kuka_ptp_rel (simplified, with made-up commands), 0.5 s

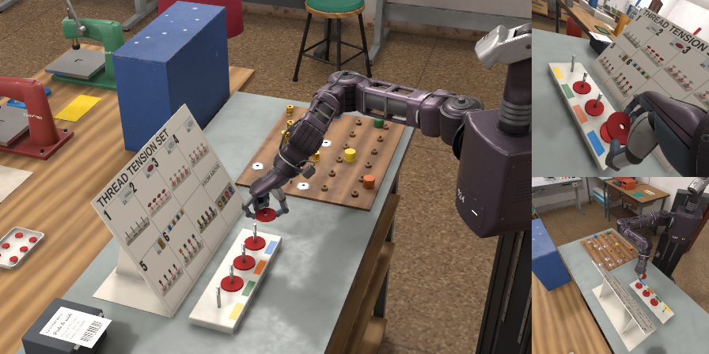R joints 81 59 -81 117 56 -69 74, 518 -171 97, 2 21 -98, 99 -13 -1, 27, tips 12 13 91, 13 67 92, 5 38 52, -9 36 47, -18 35 43. Torso joints 612. Base. Camera 834 1130 1127, -19 -80 -57, -97 25 -2

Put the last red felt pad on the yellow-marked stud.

PTP_REL {A1 4.01, A2 -21.96, A3 -2.01, A4 -21.34, A5 -0.45, A6 -1.48, A7 0.85}
GRIP(12.0)
SET_thumb({thumb_x 0.3, thumb_y 1.2, thumb_z 0.9})
SET_torso({t1 -8.3})
